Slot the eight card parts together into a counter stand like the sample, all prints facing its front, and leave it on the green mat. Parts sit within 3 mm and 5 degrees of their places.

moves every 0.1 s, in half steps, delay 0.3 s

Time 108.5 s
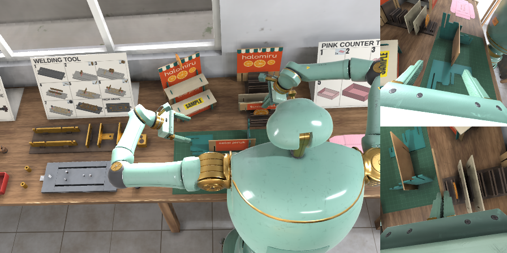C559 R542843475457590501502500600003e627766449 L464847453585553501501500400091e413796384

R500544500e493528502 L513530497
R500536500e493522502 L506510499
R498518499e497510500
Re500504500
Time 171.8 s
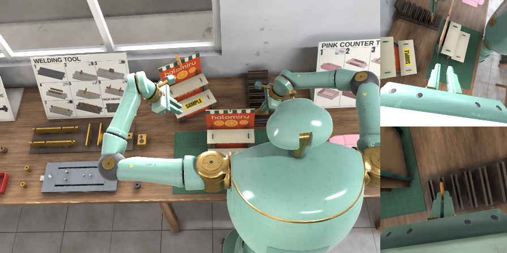C559 R542865483461592501502500600003e620781451 L461806453556583503506499400016e411776383

R515424497500512500500
R527412499500520500500
R538408501500526500500
R543408499498532499500e542428478
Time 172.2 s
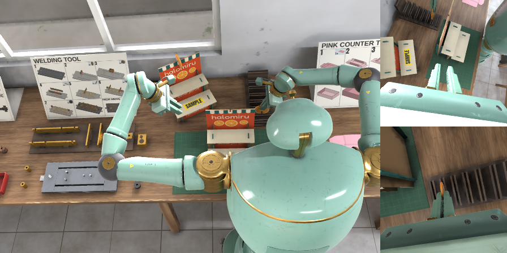C559 R544854483460592503507499600003e623773451 L461806453556583503506499400016e411776383

R537410497497536500500e534426474
R524420493498536499500e523436475
R506432487498536499500e507444479
R491444482500538500500
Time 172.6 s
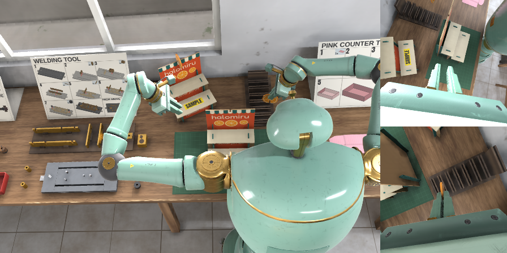C559 R551836484462592511526499597003e631762447 L461806453556583503506499400016e411776383

R478452479500538500500
R466458475500536500500
R458466473500536500500
R453472472500536500500
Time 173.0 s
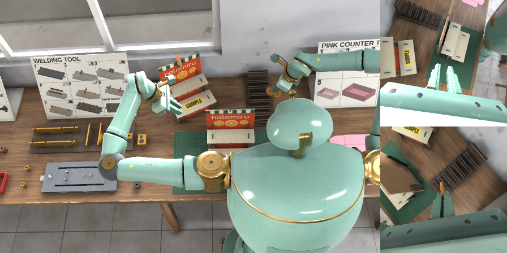C559 R551822481466592520551500586003e633749443 L461806453556583503506499400016e411776383

R449474471500536500500
R447472470500538500500
R447474470500538500500
R449474468500536500500
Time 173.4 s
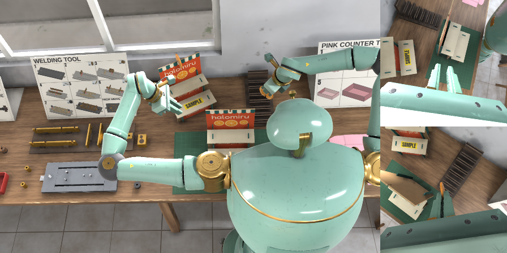C559 R541815475472592528573501569003e623740441 L461806453556583503506499400016e411776383

R449474468500536500500
R450474469500536500500
R447474470500536500500
R446474468502536501500
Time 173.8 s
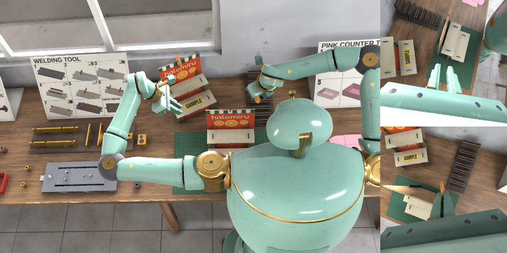C559 R530809468481592534589501546003e608733438 L461806453556583503506499400016e411776383

R447476467502536501500
R449488474500534500500
R452510483500532500500
R460526493500524500500
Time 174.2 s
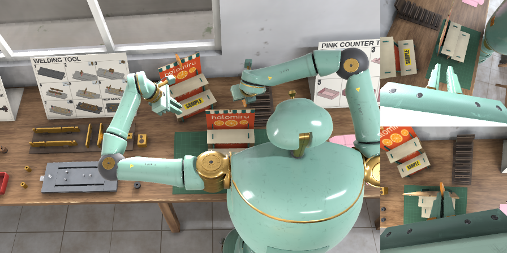C559 R518803462491592538598502520003e593729433 L461806453556583503506499400016e411776383

R470532501502514501500
R483526504502508501500
hold
R500502500
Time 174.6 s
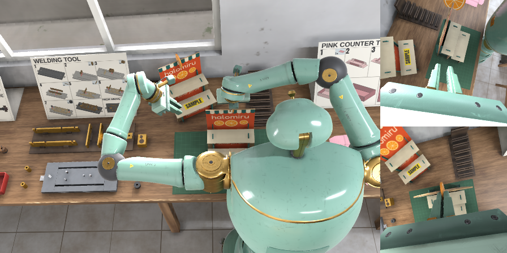C559 R508806459499592538600501499003e578732428 L461806453556583503506499400016e411776383

hold
hold
R499506502
R499514504
R500520503
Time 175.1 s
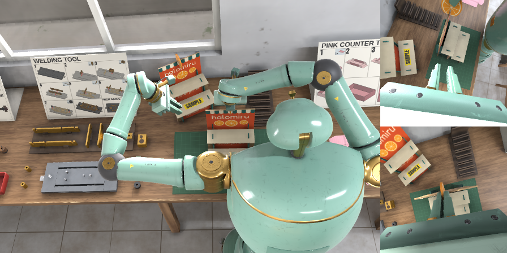C559 R507808459500592539600501497003e574734428 L461806453556583503506499400016e411776383

R500522500
R500518497
R500512497
R501510498
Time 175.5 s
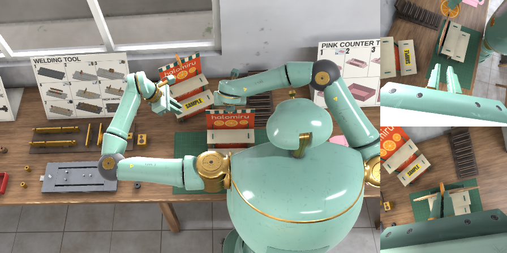C559 R507812460500592539600501497003e573736429 L461806453556583503506499400016e411776383

R501510498
hold
R500506500500500500500
hold
